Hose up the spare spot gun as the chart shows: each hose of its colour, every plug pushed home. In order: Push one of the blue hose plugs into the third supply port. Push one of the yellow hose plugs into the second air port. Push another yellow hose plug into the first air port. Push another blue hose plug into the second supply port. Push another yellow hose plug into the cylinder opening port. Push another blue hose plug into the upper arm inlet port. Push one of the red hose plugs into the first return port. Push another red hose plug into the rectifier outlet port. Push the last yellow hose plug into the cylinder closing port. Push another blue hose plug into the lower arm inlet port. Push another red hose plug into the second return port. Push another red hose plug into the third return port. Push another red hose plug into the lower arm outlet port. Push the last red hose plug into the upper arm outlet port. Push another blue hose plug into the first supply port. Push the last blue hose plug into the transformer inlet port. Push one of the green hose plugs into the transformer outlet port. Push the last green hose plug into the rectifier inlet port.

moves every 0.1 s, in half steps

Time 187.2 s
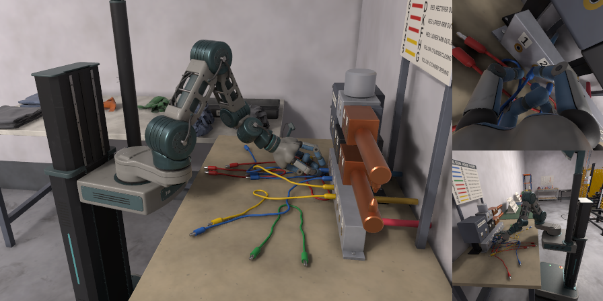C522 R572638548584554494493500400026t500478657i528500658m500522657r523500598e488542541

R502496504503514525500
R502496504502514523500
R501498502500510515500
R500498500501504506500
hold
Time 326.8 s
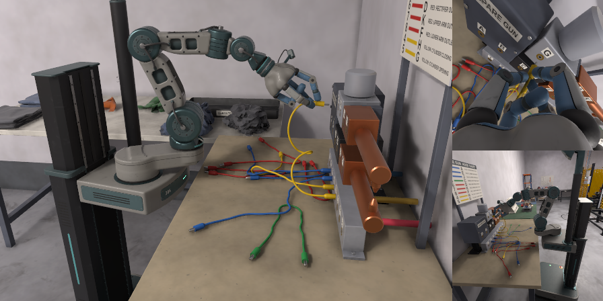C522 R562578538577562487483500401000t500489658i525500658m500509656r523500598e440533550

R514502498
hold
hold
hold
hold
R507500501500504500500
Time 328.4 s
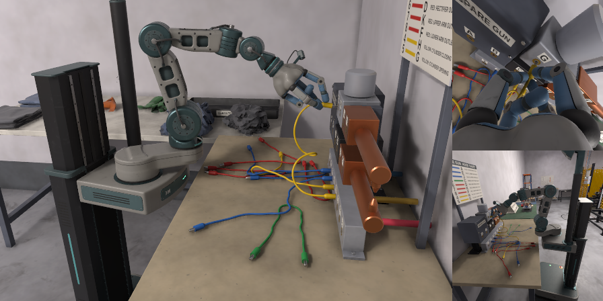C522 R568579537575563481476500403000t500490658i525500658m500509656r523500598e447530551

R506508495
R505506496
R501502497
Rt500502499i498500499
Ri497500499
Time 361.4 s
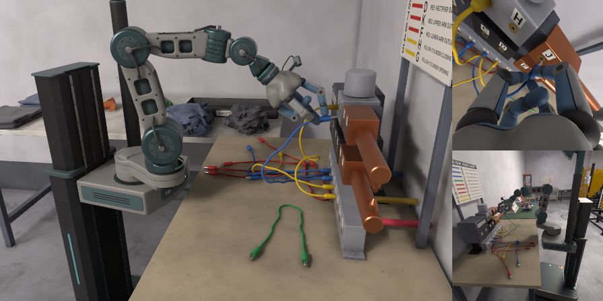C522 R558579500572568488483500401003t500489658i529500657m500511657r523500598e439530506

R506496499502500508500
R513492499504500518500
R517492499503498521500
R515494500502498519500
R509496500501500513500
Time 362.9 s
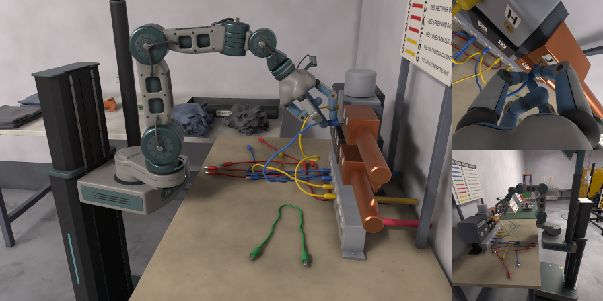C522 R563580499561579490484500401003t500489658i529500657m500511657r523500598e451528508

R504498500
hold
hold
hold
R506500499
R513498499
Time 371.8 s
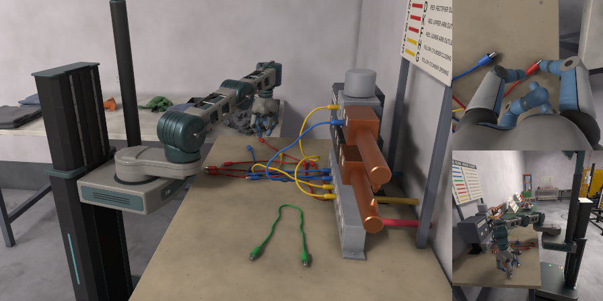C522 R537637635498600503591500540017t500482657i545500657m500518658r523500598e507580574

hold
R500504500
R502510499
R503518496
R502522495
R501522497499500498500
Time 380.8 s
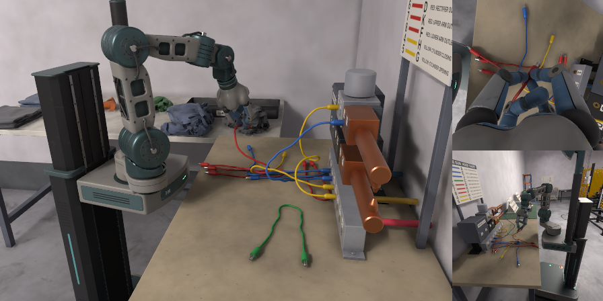C522 R510601559528590532575500434003t500489658i521500657m500511657r523500598e435528496

R473512413499526503500
R481514412498526501500
R493516413498524501500
R498520410498524501500
R498520410500524500500
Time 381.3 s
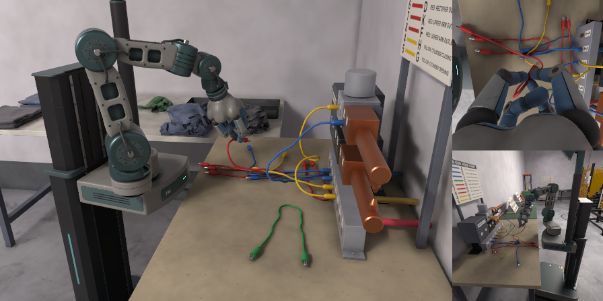C522 R506604537534591526560500420003t500489658i521500657m500511657r523500598e419529493

R500520410500524500500
R500520410498524501500
R501520411498524501500
R501520411498524501500
R503522411498524501500
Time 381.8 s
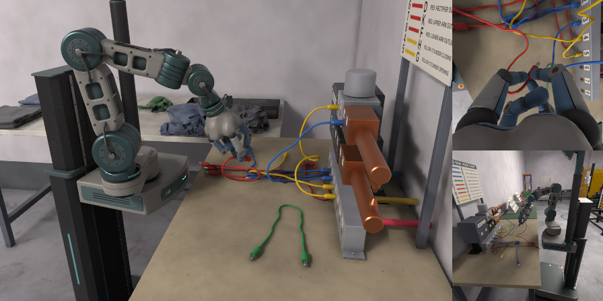C522 R506610513539591518541500409003t500489658i521500657m500511657r523500598e413529497

R505522412500524500500
R514522416500524500500
R525524422498524501500
R542528430498524501500
R555532437499524498500
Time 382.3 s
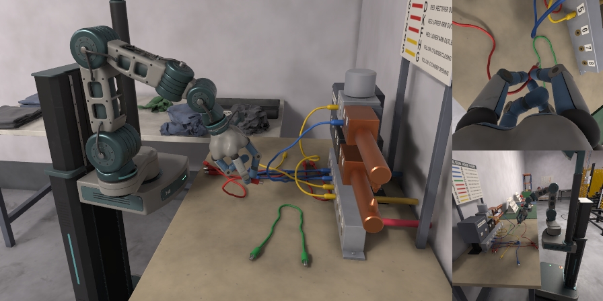C522 R512617489541591508518501402003t500489658i520500657m500511657r523500598e421528497

R562532443499522498500
R566532447497522495500
R573536462499524483500
R578538477498526472500
R584540496498524461500
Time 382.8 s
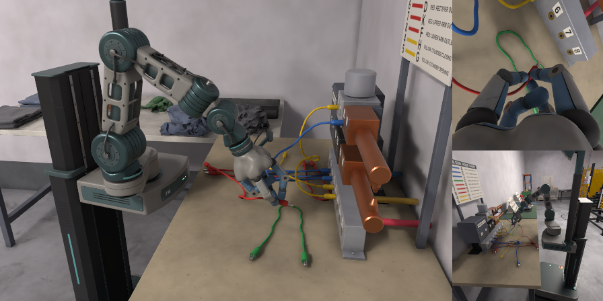C522 R530626476551586498496500400003t500489658i520500657m500511657r523500598e440530492

R586540513495522456500
R579536527495516460500
R569530534495510471500
R556524540
R543518544497502495500
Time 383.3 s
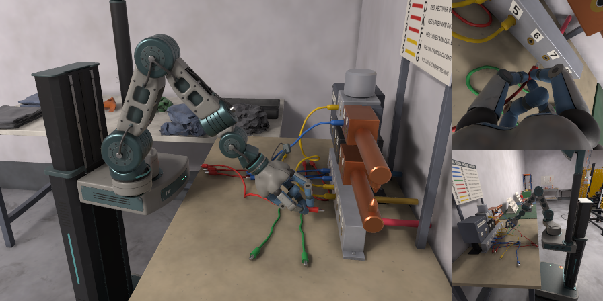C522 R550635482571569488483500401003t500489658i520500657m500511657r523500598e459534494

R530510546e529510524
R521508541
R511504528
R508502518
R504502509
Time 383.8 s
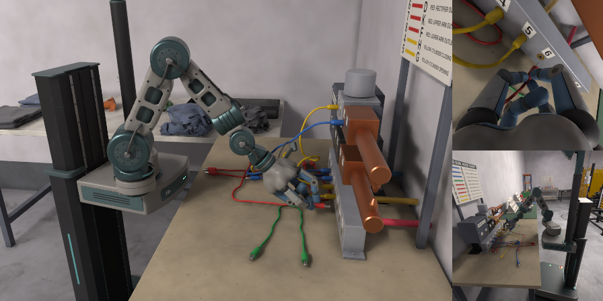C522 R556637490572569487483500401003t500489658i520500657m500511657r523500598e464536499

hold
hold
hold
hold
R506496499502498499500
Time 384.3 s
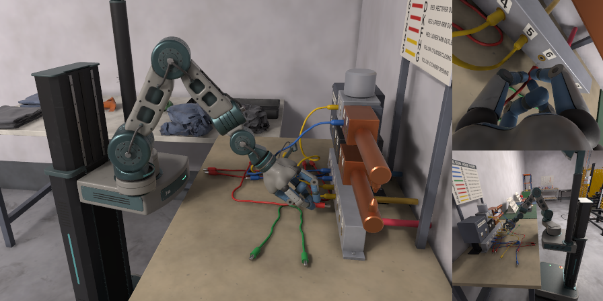C522 R556637491572568488483500401003t500489658i520500657m500511657r523500598e465536499

R513494499501496497500
R514496498499494498500
R513496499499494498500
R508496498
hold
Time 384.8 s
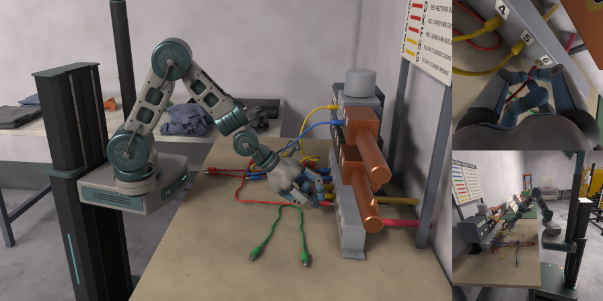C522 R559636490573567490487500401003t500489658i520500657m500511657r523500598e466537498

hold
hold
R504504498
R507510497
R509512496
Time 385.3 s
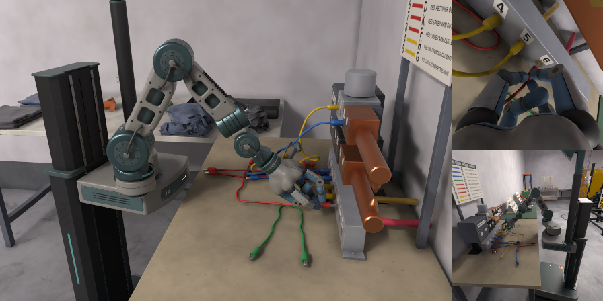C522 R560637490573567490487500401003t500489658i520500657m500511657r523500598e467537498

R506510495
R505506496
R505504497
R505500497
R506500499
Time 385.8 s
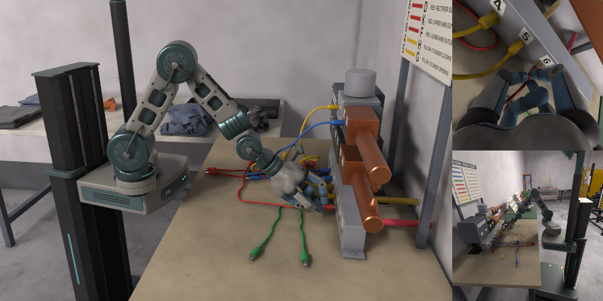C522 R561639489573567490487500401003t500489658i520500657m500511657r523500598e469538497

hold
R504500500
hold
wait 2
R506500499
R512500497
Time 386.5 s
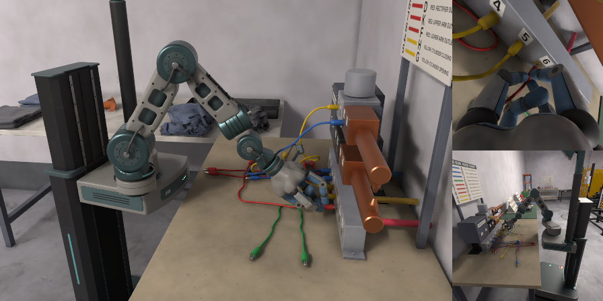C522 R562639489573567490487500401003t500489658i520500657m500511657r523500598e469538497

R518500496
R525498497t500502499i506500501
R526500499t500503499i510500502
R531500496t500505498i513500503
R533498496t500507497i513500503
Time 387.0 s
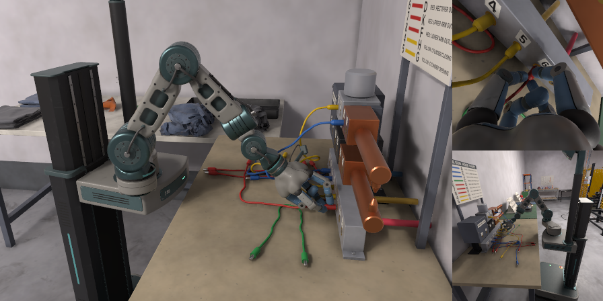C522 R564639489572568490487500401004t500488658i525500657m500511657r523500598e471539497

R534496497t500509496i501500500
R534496497t500512495i495500499
R534496497500500496500
hold
hold
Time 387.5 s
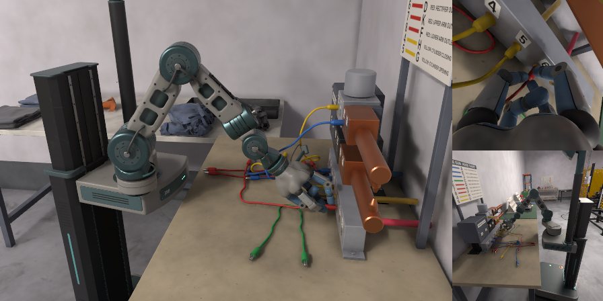C522 R564639489572569491487501401003t500489658i527500658m500511657r523500598e471539497

R529496495
R522496496
R513498499
R503498501
R498498501
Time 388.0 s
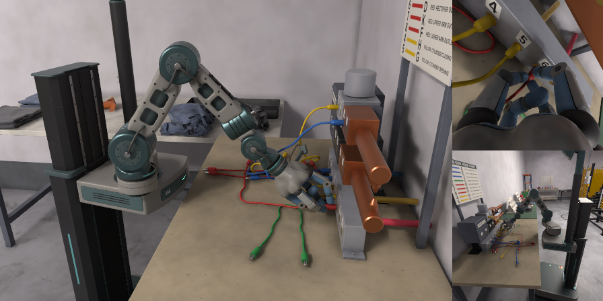C522 R564639489573568491487501401004t500489659i526500658m500511657r523500598e470539497

R496498500t500502498i498500499
R496500500t500503497
Rt500505496
Rt500508494i499500500
Rt500512493
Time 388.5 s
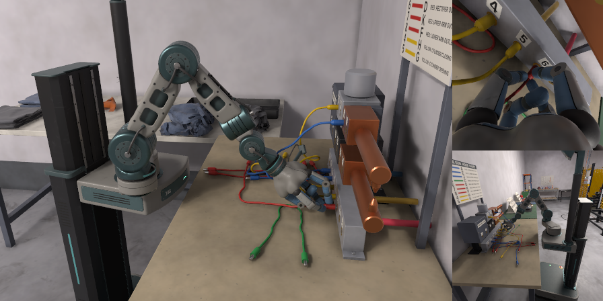C522 R563639489573567491487501401004t500487658i525500657m500510657r523500598e470538497

Rt500514492
hold
hold
R502498499501498502500
R505500497501496502500
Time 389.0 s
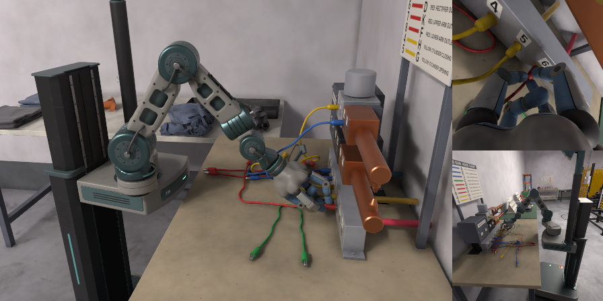C522 R563639489573568491488501401003t500487658i524500657m500509656r523500598e470538497

R508500498
R513498499t500505500
R515498500t500508499
R519498498t500511498
R522498496t500513496
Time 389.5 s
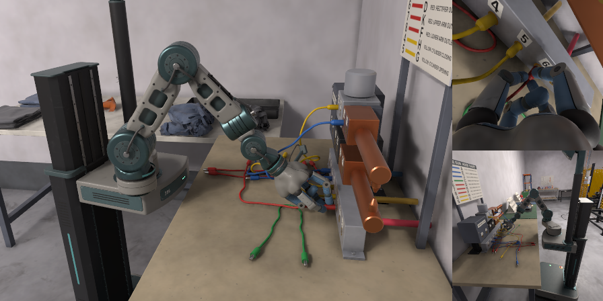C522 R563639489572569492489501401003t500489659i524500657m500511657r523500598e470539496

R525498497t500514494
R528498498t500514492
hold
R526496494
R525496493
R525496488
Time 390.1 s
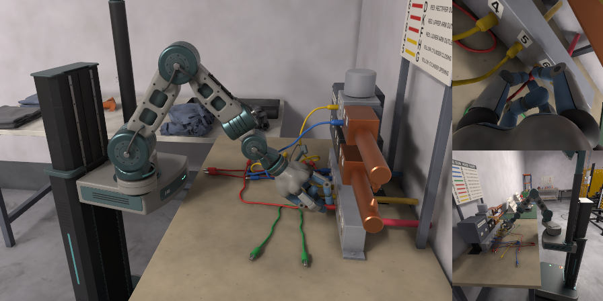C522 R563639489572569492489501401003t500490659i524500657m500512657r523500598e471539496

hold
R525496493
R526496494
R525494497
hold
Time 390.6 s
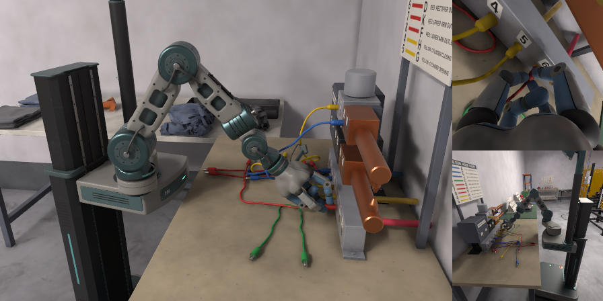C522 R564639489572569492489501401003t500490659i524500657m500512657r523500598e471539496

R525500497
hold
R516502497
R512502497
R505500497
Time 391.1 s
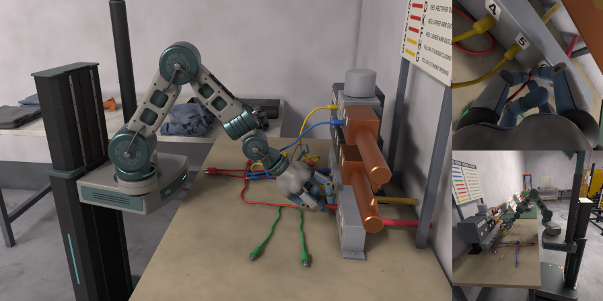C522 R565639489572569492489501401003t500490659i524500657m500512657r523500598e471539496

R503500496
hold
R511500495
R520500495
R526500494
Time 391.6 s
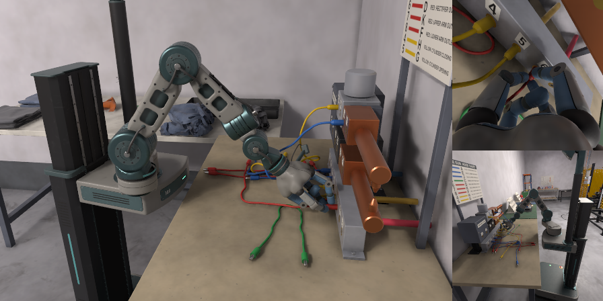C522 R565639489572569492489501401003t500490659i524500657m500512657r523500598e471539496

R530500493
R532498492
hold
hold
R525500493t500501498
R520500495t500501496
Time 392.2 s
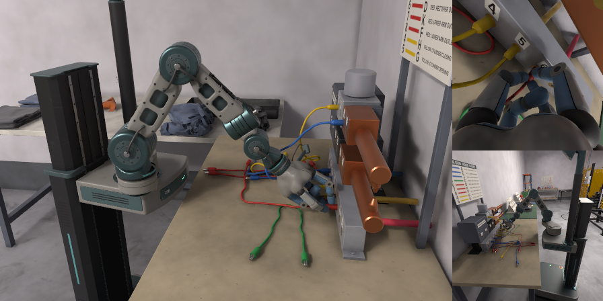C522 R565639488572569493489501401003t500489659i524500657m500512657r523500598e472539496

R510500498t500502495
R501500502t500506495
R495500504t500511495
R491500504t500516495i499500500
hold
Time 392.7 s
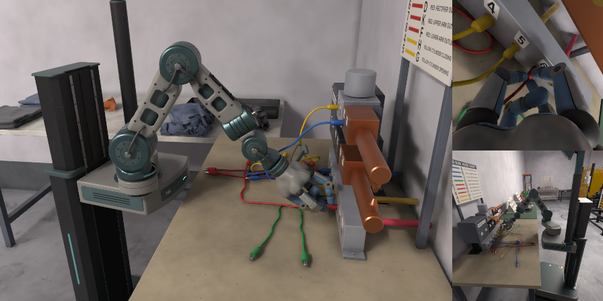C522 R564639488573568492488501401003t500487658i525500657m500509656r523500598e471539496

R495500503
Rt500504499
Rt500505498
Rt500506496
Rt500489498i505500500m500508500
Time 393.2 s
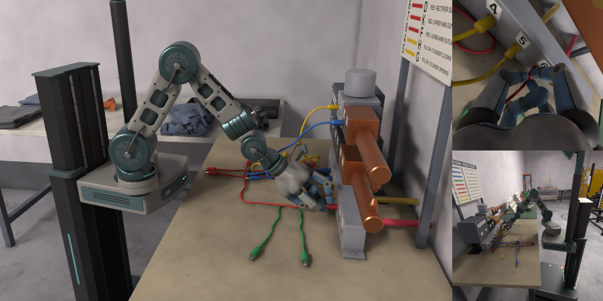C522 R564638489573568492489501401004t500489659i524500657m500511657r523500598e470539496

hold
Rt500489498
Rt500492501m500508500
Rt500497501m500506500
Rt500500501m500504500
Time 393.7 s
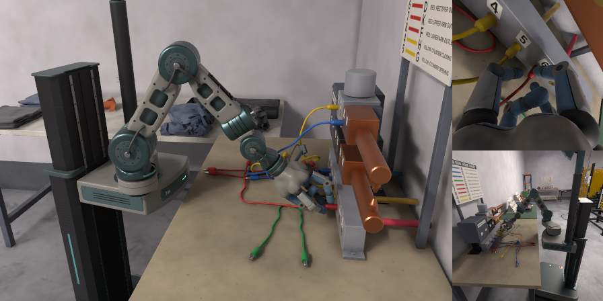C522 R563639489573568492489501401027t500475657i529500657m500521657r523500598e470538496

Rt500502500m500501500
Rt500502500
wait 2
R491494500
R482486499
R469476490500502500500
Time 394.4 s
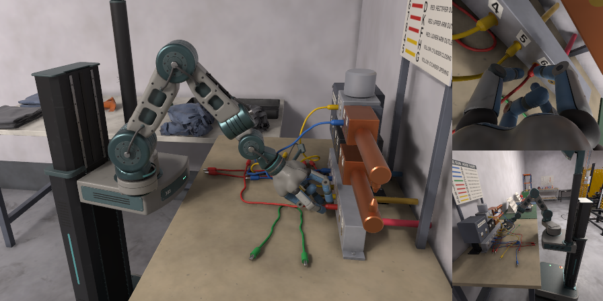C522 R562637488573568492488501401026t500478658i529500657m500522657r523500598e468537496

R459472477
R449472457500504500500
R443476443499504503500
R433480441501500511500
R423480454502494519500
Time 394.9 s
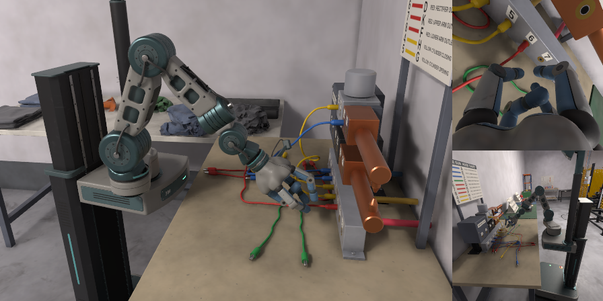C522 R547631477571570490486500401026t500478658i529500657m500522657r523500598e452533492

R411478471503488530500
R405476489502482539500
R407476504502478541500
R414478518502474541500
R429484542501468539500
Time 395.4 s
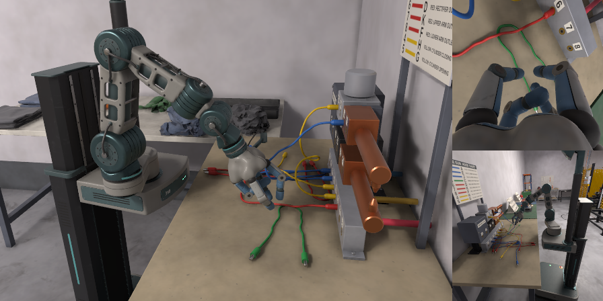C522 R525626475550587499500499400026t500478658i529500657m500522657r523500598e434529493

R444490566497462537500
R457496588495458531500
R465498600492456530500
R468500606491454528500
R472502606490454527500
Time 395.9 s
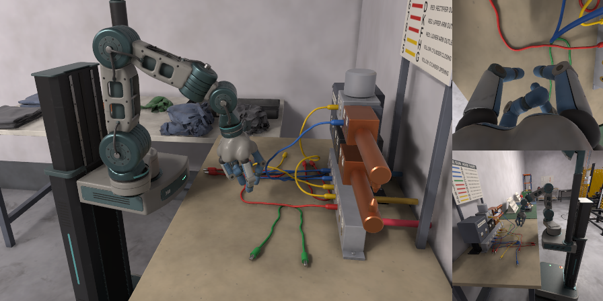C522 R510624498518598507540499408026t500478658i529500657m500522657r523500598e433528497

R480502609490454520500
R492502610492454515500
R502504609493454510500
R513506609496454506500
R518506609497454504500
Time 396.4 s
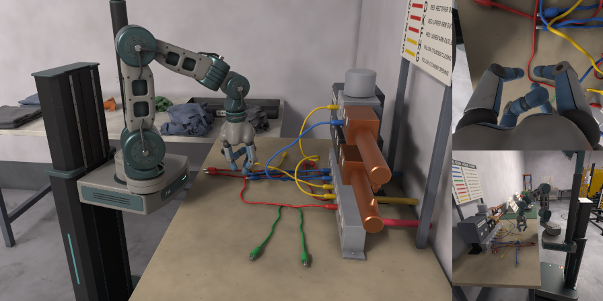C522 R508625526504600504574499433026t500478658i529500657m500522657r523500598e444528501

R519508608499456503500
R519508608501458502500
R521508607500460500500
R519510603500466500500
R520514599500472500500
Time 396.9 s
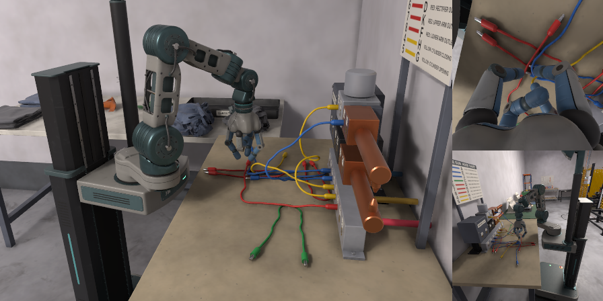C522 R513627555501600503594500465026t500478658i529500657m500522657r523500598e461529513

R521518592500478500500
R519522584502484499500
R513530562502488499500
R508534540502492499500
R505528520
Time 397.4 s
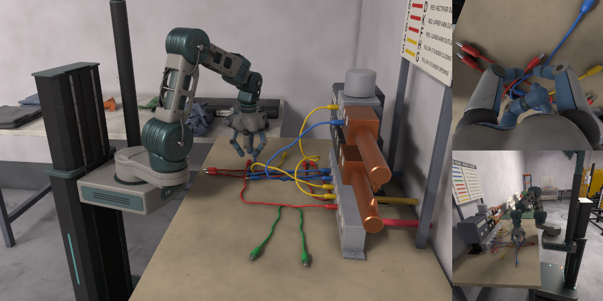C522 R517633573500600503598501478026t500478658i529500657m500522657r523500598e473533527

R501520506
R499510498
R499504498
hold
hold
Rt500504500i510500500m500496500
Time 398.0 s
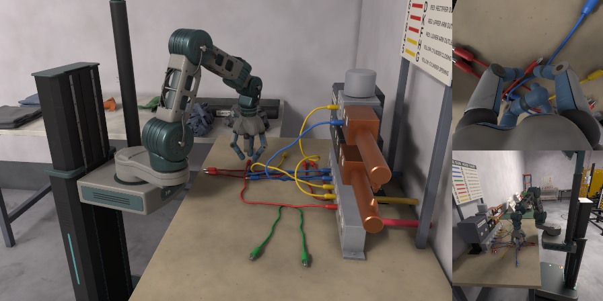C522 R518637575500600504598500479026t500478658i529500657m500522657r523500598e474533529

hold
Rt500504500i510500500
Ri510500500
Ri508500500
hold
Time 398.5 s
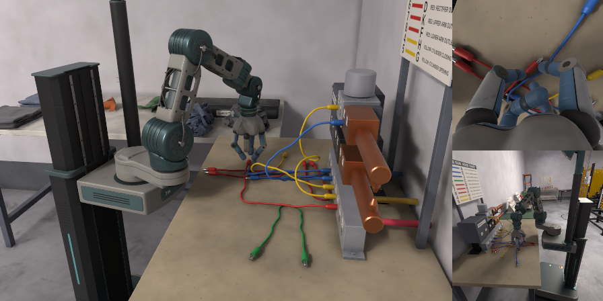C522 R518637575501600504598500479018t500482658i543500658m500518657r523500598e474533529

hold
hold
hold
R500504500
R498510501
R496518500
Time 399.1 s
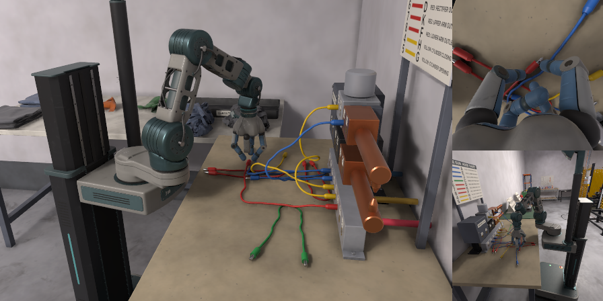C522 R517638575501600504598500479017t500482658i545500658m500518657r523500598e475534529

R496522500
R498520501499498498500
R498516501
R498512501500500500500
R500508500
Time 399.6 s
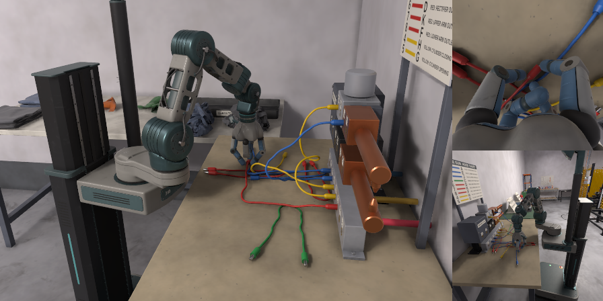C522 R517642575501600503598500480017t500482658i546500658m500518657r523500598e476535531

Ri499500500
hold
hold
Ri498500500
hold
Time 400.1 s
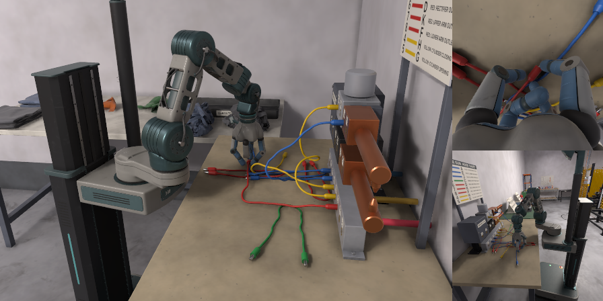C522 R517643575501600504598500479017t500482658i545500657m500518657r523500598e476535531

Rt500504500i498500501m500496501
Rt500508500m500490498
Ri498500501m500489497
Rm500488496
Rt500505499m500487494
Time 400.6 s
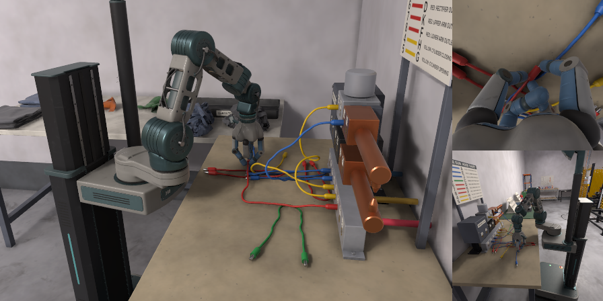C522 R517642576501600504598500480006t500487659i545500658m500512657r523500598e476535531

Rt500507498i499500500m500487494
Rt500510496i499500499
Rt500512494i499500498
Rt500514492
Rt500515491
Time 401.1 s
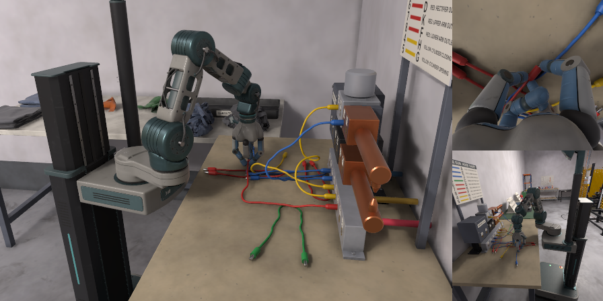C522 R517643575501600504598500480004t500489659i545500657m500512657r523500598e476535531

hold
hold
Rt500501499i500500501
R499502498502500499500i501500502
R498502496512500497500t500503498i499500503
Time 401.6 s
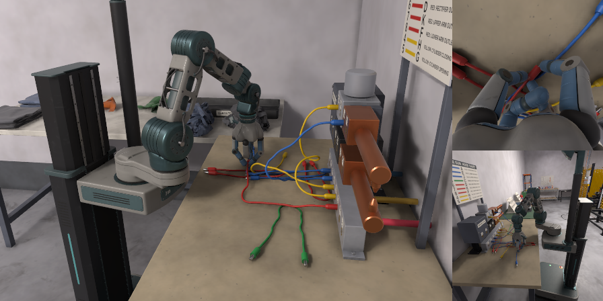C522 R517643575502600506598499480005t500487659i545500657m500511657r523500598e476534530

R499502494526500494500t500507496
R498502492545500492500t500510495
R496502491559500490500t500513493i500500499
R496502491565500487500t500516492
R497502493558500488500
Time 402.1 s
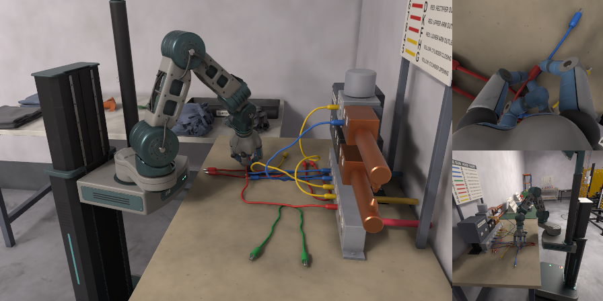C522 R516643574511587548598500479003t500489658i545500658m500511657r523500598e470534516

R500500496544500490500
R501498497529500495500
R501500497514500498500
hold
R500500500
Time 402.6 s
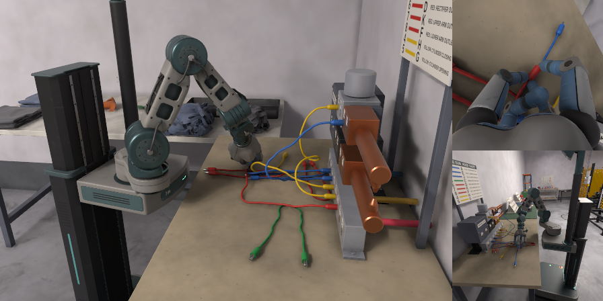C522 R516642574514577562598500479003t500489658i545500658m500511657r523500598e473536511

hold
hold
Rt500501499i492500500
Rt500502499i491500502
Rt500504498i491500501
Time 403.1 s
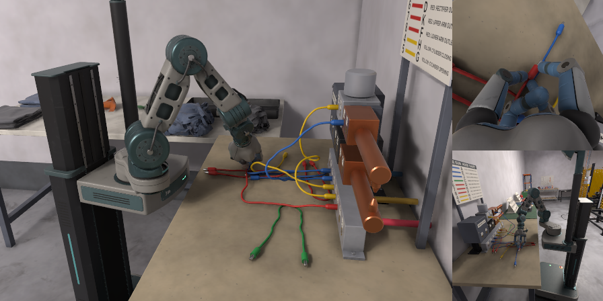C522 R517642574513577562598500479004t500487659i539500659m500510657r523500598e473536511

Rt500507496i490500500
Rt500510495i488500499
Rt500512494i489500499
Rt500515493
hold
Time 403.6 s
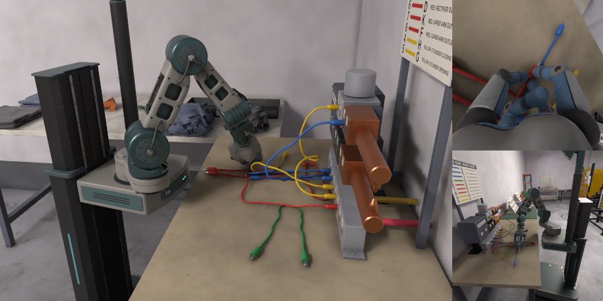C522 R517642574513577562598500479003t500489658i526500658m500511657r523500598e473536511

hold
hold
hold
hold
hold
hold
